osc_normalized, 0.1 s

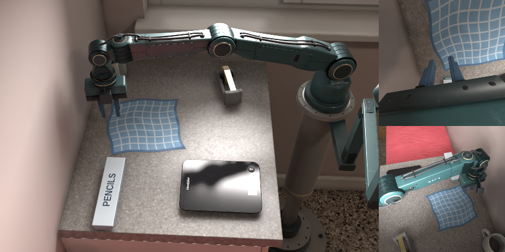R 650 133 954, -1 0 -100, -99 -16 1, 30. Camera 371 1035 1909, 4 -67 -74, -100 -5 0

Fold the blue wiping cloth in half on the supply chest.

[0.000, 0.000, 0.000, 0.000, 0.000, 0.000, 0.46]
